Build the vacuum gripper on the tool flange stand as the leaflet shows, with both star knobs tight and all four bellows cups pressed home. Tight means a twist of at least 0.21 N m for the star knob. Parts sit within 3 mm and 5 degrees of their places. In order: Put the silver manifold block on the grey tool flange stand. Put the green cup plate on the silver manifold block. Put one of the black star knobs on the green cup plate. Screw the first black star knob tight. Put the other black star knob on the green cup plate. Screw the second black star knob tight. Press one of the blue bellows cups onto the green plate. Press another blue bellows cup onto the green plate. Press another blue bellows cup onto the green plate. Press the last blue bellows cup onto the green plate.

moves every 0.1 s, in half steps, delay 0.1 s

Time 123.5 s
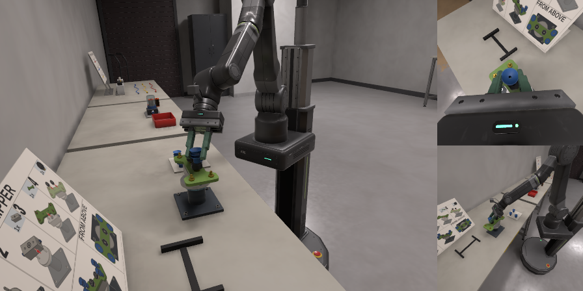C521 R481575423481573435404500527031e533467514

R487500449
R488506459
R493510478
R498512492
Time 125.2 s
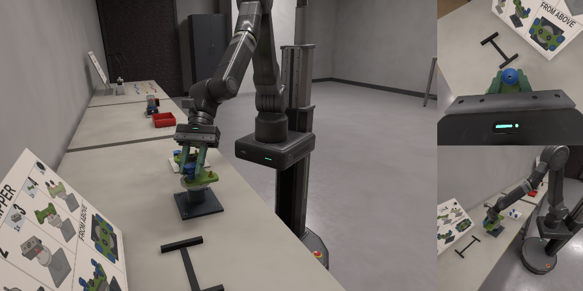C521 R478581413481573434404499527031e530473505

R500496502
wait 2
R500498502
R500500502500500498512
hold
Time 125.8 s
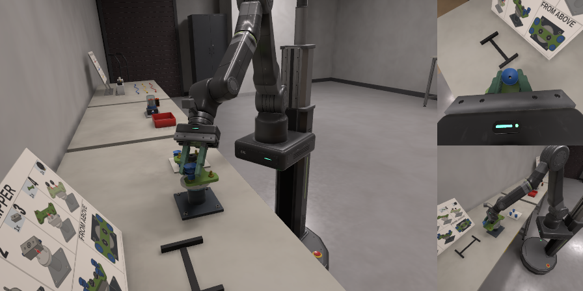C521 R478581413481573435404499527031e530473505

hold
hold
hold
hold
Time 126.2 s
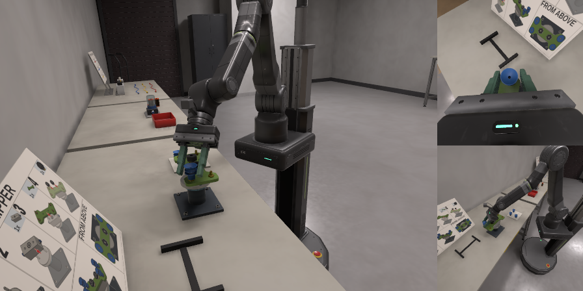C521 R478581413481573435404500527043e530473505

hold
R500486502
R500470504
R501452514
R500440528500502500500
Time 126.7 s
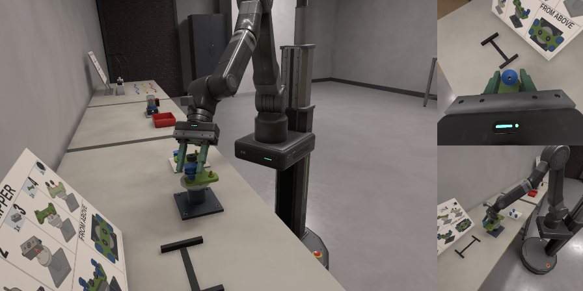C521 R478577414481573435404500527043e531470509

R499442558500504498500
R497454586500506500500
R496470602500508500500
R496482606500510500507
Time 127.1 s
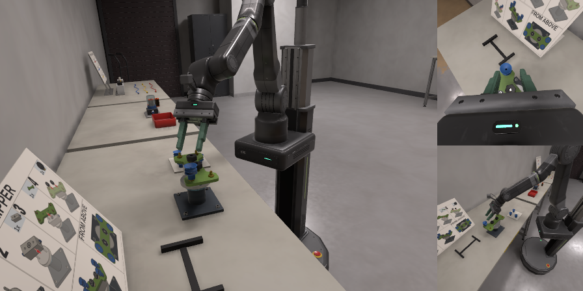C521 R478566428479573435405500530043e536463524

R496492606502510500500
R496498608502510500500
R496506608502508500500
R496510606500508500500
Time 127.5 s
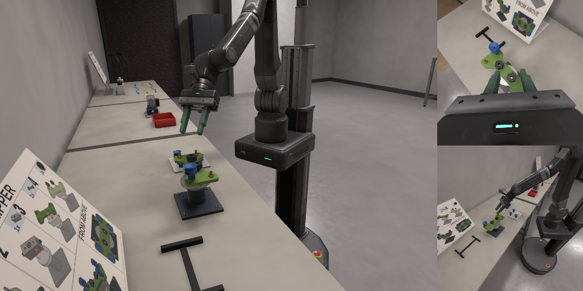C521 R477564451475574437407500537050e542459539

R496516606500510500500
R496522606502510498500
R496530602502508498500
R495538600502508500500
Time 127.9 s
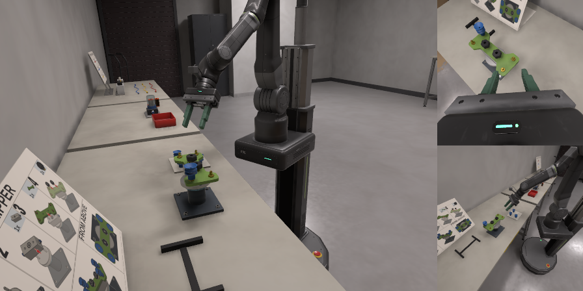C521 R476568475471574439410500544050e546457549

R495548596502510500500
R497556590502510500500
R498568580502508500500
R498580568502508500500
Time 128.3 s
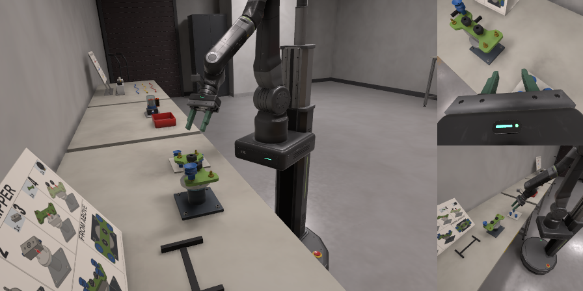C521 R475579495467574442413500550050e541458550

R498582546
R499576526500502500500
R499556510
R500536504
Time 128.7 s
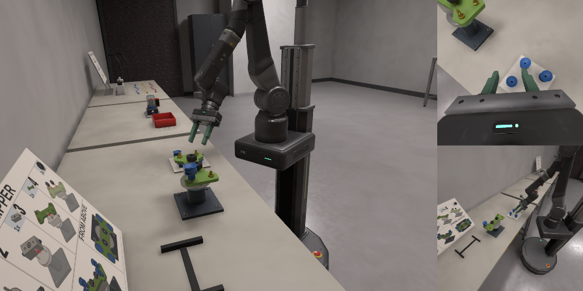C521 R475597504465574443415500553050e520463546

R502516500
R502504500
hold
hold
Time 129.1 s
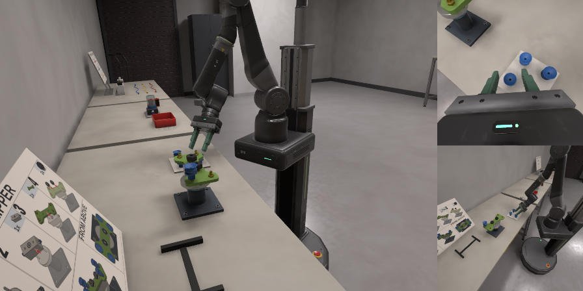C521 R475600504465574443415500553050e516464545

hold
hold
R502500498
R502500496
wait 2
